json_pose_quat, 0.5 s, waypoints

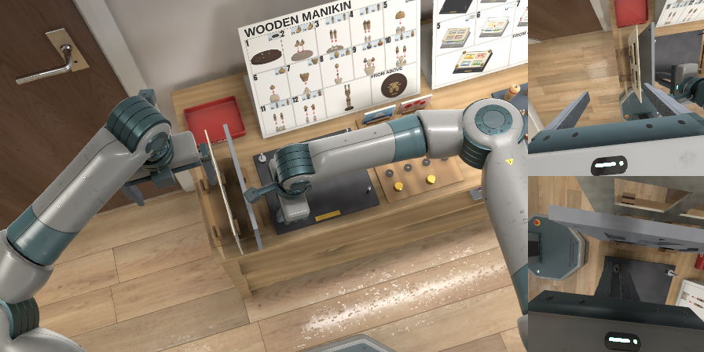R 557 59 69, 0 13 -99, 100 0 0, 17. L 592 249 299, 0 0 -100, 1 -100 0, 128. Base. Camera 218 136 1233, 35 -5 -94, -28 -96 -5
{"right": {"position": [0.557, 0.059, 0.069], "rotation": [0.047, -0.705, -0.706, -0.047], "gripper": 0.017}, "left": {"position": [0.592, 0.249, 0.299], "rotation": [0.002, -1.000, -0.004, 0.000], "gripper": 0.128}, "base": [0.000, 0.000, 0.000]}

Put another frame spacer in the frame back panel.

{"right": {"position": [0.558, 0.059, 0.059], "gripper": 0.000}, "left": {"rotation": [0.003, -1.000, -0.004, 0.000]}}
